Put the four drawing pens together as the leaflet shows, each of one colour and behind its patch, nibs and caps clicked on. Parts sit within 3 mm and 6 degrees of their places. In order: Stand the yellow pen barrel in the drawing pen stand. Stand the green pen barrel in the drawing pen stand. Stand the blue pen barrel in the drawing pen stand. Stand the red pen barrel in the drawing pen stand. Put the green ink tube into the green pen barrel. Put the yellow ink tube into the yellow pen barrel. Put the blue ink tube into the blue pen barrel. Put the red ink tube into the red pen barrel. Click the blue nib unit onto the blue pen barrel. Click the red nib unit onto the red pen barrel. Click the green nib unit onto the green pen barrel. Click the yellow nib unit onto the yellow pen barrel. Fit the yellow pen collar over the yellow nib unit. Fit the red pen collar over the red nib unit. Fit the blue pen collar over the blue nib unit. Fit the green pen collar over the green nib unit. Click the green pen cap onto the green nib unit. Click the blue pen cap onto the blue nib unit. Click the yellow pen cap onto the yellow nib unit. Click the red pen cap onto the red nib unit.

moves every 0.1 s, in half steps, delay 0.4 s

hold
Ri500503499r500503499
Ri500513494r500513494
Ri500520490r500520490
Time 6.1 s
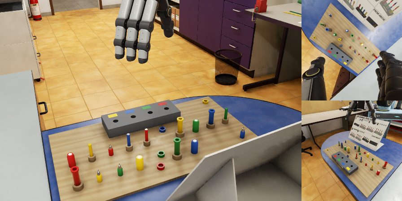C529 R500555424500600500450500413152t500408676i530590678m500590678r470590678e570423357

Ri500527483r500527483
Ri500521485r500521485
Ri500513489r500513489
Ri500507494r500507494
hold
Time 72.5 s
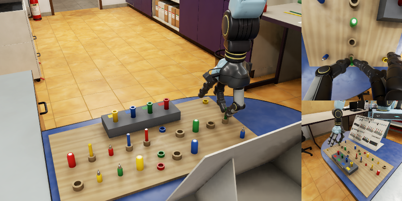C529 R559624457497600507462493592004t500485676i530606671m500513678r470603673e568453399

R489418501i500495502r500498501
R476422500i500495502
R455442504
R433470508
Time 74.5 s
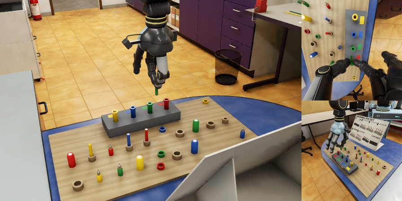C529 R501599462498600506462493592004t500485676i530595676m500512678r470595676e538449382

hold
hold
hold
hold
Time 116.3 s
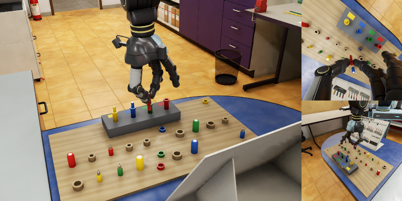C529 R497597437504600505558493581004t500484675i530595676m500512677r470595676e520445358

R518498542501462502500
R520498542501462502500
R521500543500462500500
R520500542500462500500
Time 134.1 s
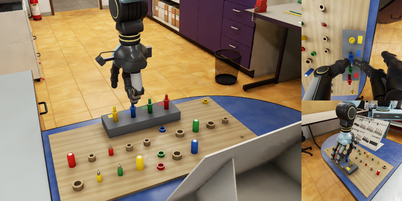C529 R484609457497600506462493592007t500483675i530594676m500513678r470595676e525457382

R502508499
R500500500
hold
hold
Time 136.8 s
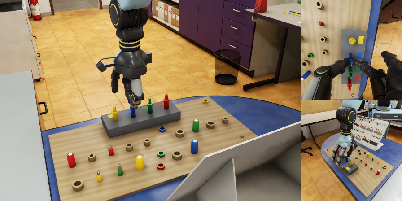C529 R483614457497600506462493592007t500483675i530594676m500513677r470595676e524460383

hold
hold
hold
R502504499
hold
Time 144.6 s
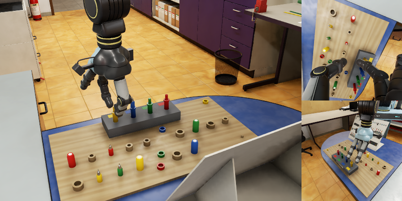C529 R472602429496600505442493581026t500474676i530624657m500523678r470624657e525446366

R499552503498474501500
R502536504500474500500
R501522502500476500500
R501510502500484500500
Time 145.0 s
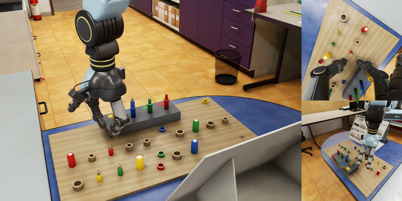C529 R469614419496600504426494567026t500474676i530624657m500523678r470624657e520451368

R500504500
hold
hold
hold
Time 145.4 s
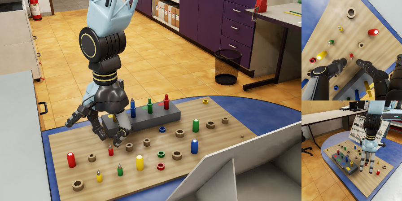C529 R469622420495600503415494552026t500474676i530624657m500523678r470624657e519456375

hold
hold
hold
hold
hold
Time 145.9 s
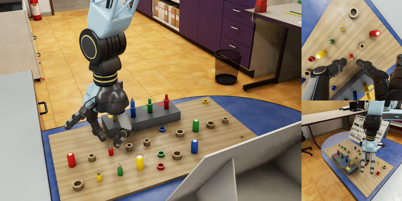C529 R469622420495600503414494550026t500474676i530624657m500523678r470624657e520457376

R499508503
R500516504t500501500m500499501
R500524504
R499528503t500502500m500499500
R497530499
R497530499
R500524500
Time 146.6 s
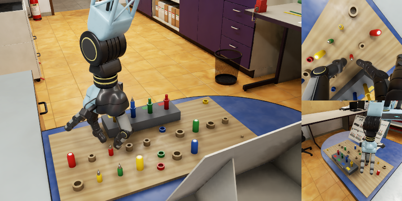C529 R469625420495600503414495550026t500474676i530624657m500523678r470624657e519458376

R501516502
R501508502
hold
hold
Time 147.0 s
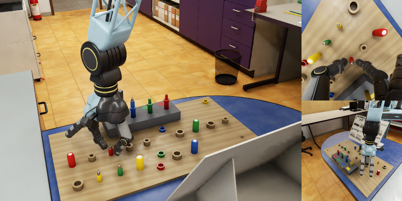C529 R468630420495600503414495550023t500476676i530624657m500522678r470624657e517462379

Rt500504500m500497500
Rt500505500m500495500
Rt500505500m500495500
Rt500505500m500495500
Rt500505500m500495500
Rt500505500m500495500
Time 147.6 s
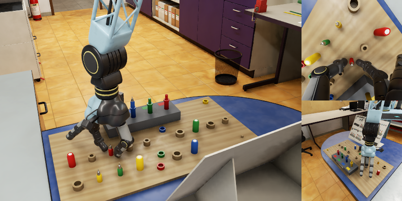C529 R468632420495600503414495550023t500476676i530624657m500522678r470624657e516464379

Rt500503499m500496499
Rt500508497i500496504m500488495r500495504
Rt500513494i500493506m500479490r500493506
Rt500515493i500493506m500477489r500492506
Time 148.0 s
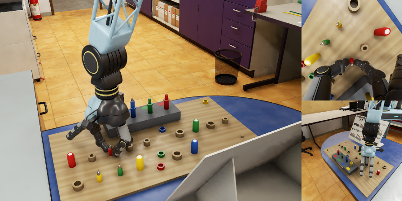C529 R468632420495600503414495550011t500482676i530624657m500516678r470624657e516464380

Rt500515493i500492506m500477489r500492506
Ri500492506r500492506
Rt500514494i500492506r500492505
Ri500492505r500492505
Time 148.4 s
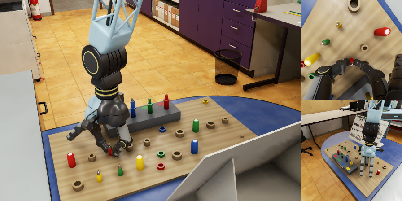C529 R468632420495600503414495550008t500484676i530621660m500515678r470621660e516464380

Ri500493505r500492505
R500498500i500494503r500492505
R500488500i500496502r500492505
R500476500i500499500r500493503
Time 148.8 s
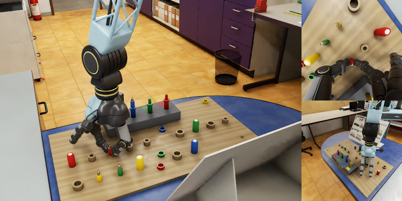C529 R468632420495600503414494550007t500484675i530613667m500515678r470612667e516464380

R498462501i500496502
R499450503
R499432503i500495502r500498501
R499418503
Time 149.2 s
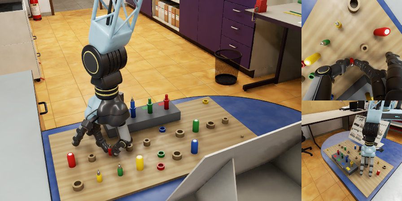C529 R468632420495600503414495550007t500484675i530603673m500515678r470601674e516463379

R500410500500508500500i500497501
R505412502500518500500i500496501
R519424516500524500500
R532440534499524498500
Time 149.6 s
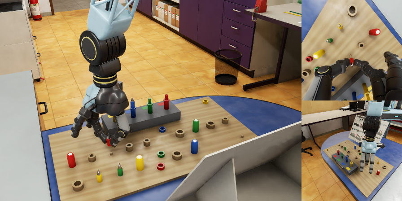C529 R468622421495600503414494550007t500484675i530599674m500515678r470596675e520457376

R547468553499524498500
R557488564500522500500
R564500565500522500500
R565500566500524500500
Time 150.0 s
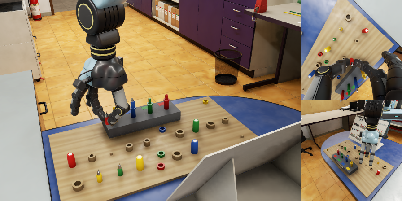C529 R469606421495600504418493557007t500484675i530595676m500515678r470595676e527446368

R562502566500524500500
R561502566500524500500
R561500568500522500500
R560500569500522500500
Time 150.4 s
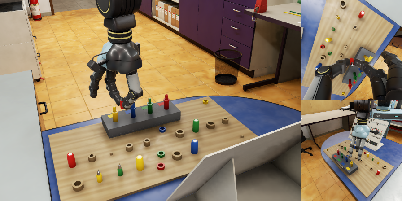C529 R480600434496600505430494571007t500484675i530594676m500515678r470595676e532444371

R561500568500522500500
R559498567502524499500
R556498562502524499500
R551500555500522500500
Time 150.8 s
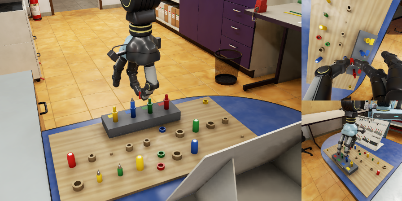C529 R493600447496600505443494582007t500484675i530594676m500515678r470595676e536446377

R540512541500514500500
R526522527
R510524511
R502520504
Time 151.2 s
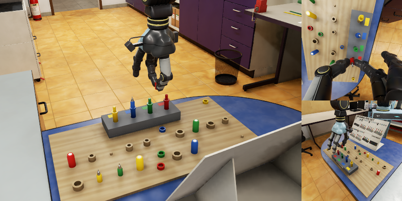C529 R505600461497600506457494590007t500484675i530594676m500515678r470595676e540448383

hold
R500504500
hold
hold
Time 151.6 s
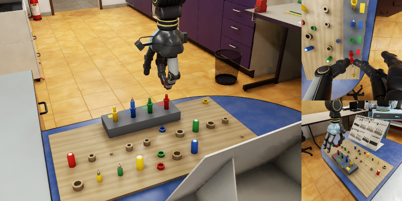C529 R511603467498600505463494593007t500484675i530594676m500515678r470595676e542452388

hold
hold
hold
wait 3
R500502500
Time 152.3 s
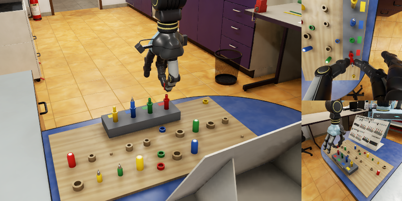C529 R511605467498600506462494592007t500484675i530594676m500515678r470595676e541452388

R503506501501500502500
R503510501
R503512501501500502500
R500512500
R500512500
R502510499
R500508500
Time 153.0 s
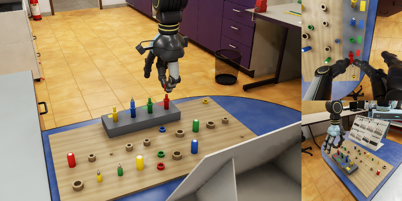C529 R511606467497600506462493592007t500484675i530594676m500515678r470595676e542453389

R500506500
R500506500
R500506500
hold
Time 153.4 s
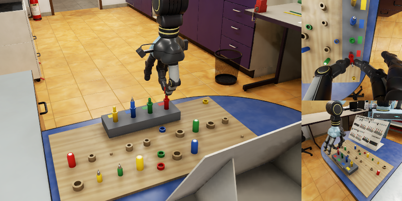C529 R511609467497600506462493592007t500484675i530594676m500515678r470595676e541454390

R498504501
R500504500
R500506500
R502506499
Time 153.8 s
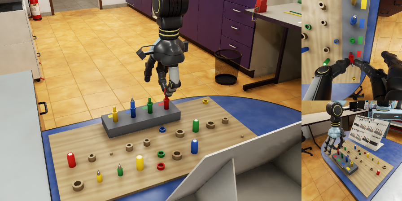C529 R511610468497600506462493592007t500484675i530594676m500515678r470595676e541455391

R500508500
R500508500
R500508500
R499508498m500476489
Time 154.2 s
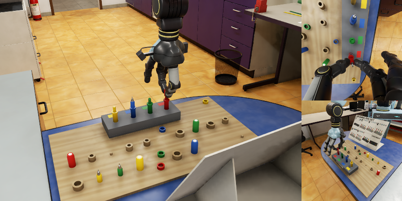C529 R511611468497600506462493592007t500484675i530594676m500515678r470595676e541455391

R499508498
R499506498
R500504500
R500504500
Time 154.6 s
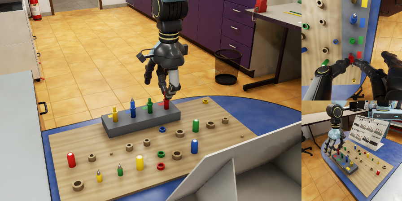C529 R511612468497600506462493592007t500484675i530594676m500515678r470595676e541456392

hold
R500500500
hold
hold
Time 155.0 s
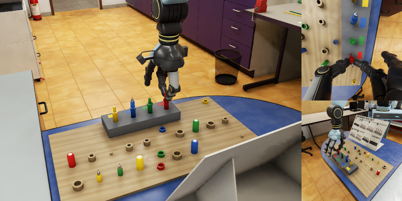C529 R511614468497600506462493592007t500484675i530594676m500514678r470595676e540457392

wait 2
R500502500
R500504500
R500504500
R500504500
R500506500
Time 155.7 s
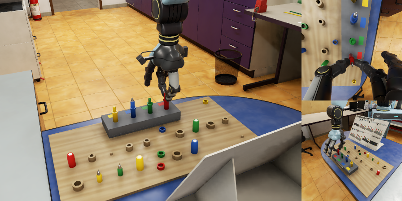C529 R511614468497600506462493592007t500484675i530594676m500514678r470595676e540457393

R500506500
hold
R499508498
hold
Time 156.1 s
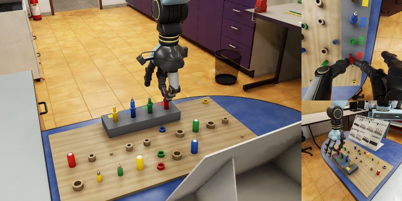C529 R511614468497600506462493592007t500484675i530594676m500514678r470595676e540457393

R501510497
hold
R499512498
hold
R499512498
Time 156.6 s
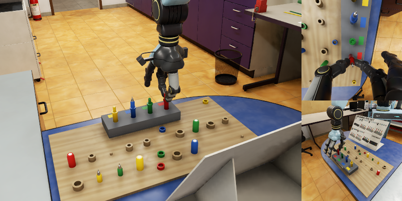C529 R511615468496600507462493592007t500485675i530594676m500514678r470595676e540458393

hold
hold
R500510500
R500506500
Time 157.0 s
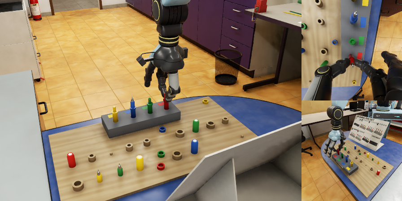C529 R511615468496600507462492592007t500485675i530594676m500514677r470595676e540458393

R499502498
R499500498
R499498498
R500498500
R500496500
hold
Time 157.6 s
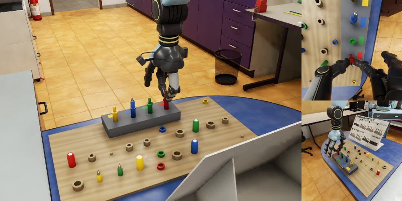C529 R511615468497600506462493592007t500485675i530594676m500514678r470595676e540458393

hold
hold
hold
hold
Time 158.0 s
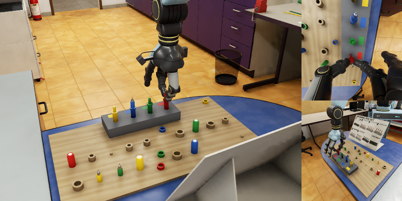C529 R511614468497600506462493592007t500484675i530594676m500514678r470595676e540457393

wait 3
R500502500
R500504500
R500504500
hold
R500502500
hold
hold
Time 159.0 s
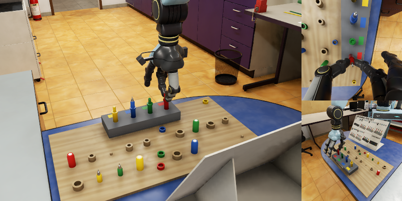C529 R511614468497600506462493592007t500484675i530594676m500514678r470595676e540458393

Rt500507498m500487495
Rt500501500m500499500
Rt500499500m500501500
hold
Rt500499499m500500499
Rt500499500i500502499r500502499
Rt500495500i500506498m500504500r500505497
Rt500491500i500517491m500508500r500516491
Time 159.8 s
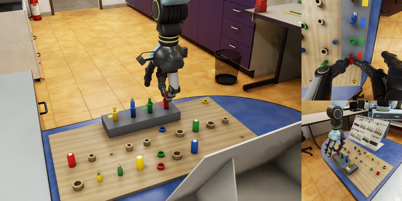C529 R511614468497600506462493592010t500483676i530594676m500516678r470595676e540458393

Rt500491500i500518490r500520488
Rt500495500i500516490m500504500r500519488
Ri500513491m500501500r500514490
Ri500511492r500509493
Rm500499500
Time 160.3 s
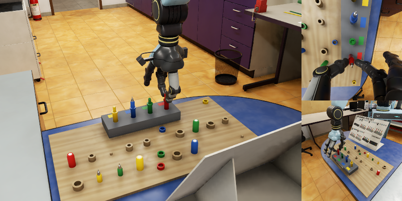C529 R511615468497600506462493592018t500479675i530601673m500520678r470601673e540458393

Ri500504497r500503498
hold
hold
R499494498i500501499
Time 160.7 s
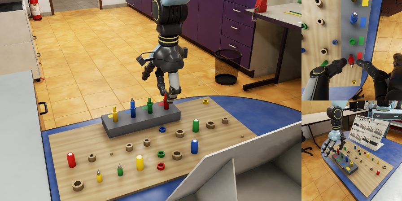C529 R511615468497600506462493592027t500474675i530619662m500524678r470620661e540458393

R499486498r500502498
R500474500r500502498
R503464501i500502498
R499454498
